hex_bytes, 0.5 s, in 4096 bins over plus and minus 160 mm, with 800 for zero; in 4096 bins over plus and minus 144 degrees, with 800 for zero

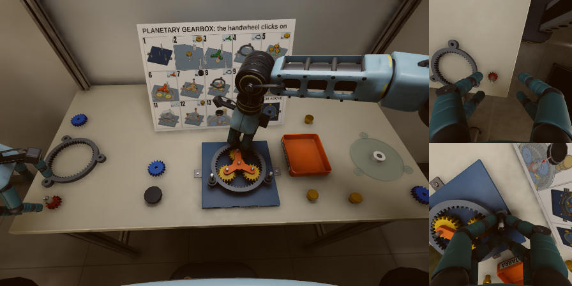R 78 480 338, -1 100 0, 47 0 88, 13, tips 18 -13 131, 19 16 131, -19 6 128, -19 -7 128. L -371 404 159, 0 100 0, 19 0 -98, 57, tips 18 36 131, 19 -37 131, -19 -36 131, -19 36 131. Base. Head -1 56. Camera 538, 0 83 56, 100 0 0

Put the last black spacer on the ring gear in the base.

7FF7FE7EB800800800D438007698227F38D583A80086A81480079C8147D06438437FE8017B963380084E8008007AF8008007AD7FB8008537FA800800800800800
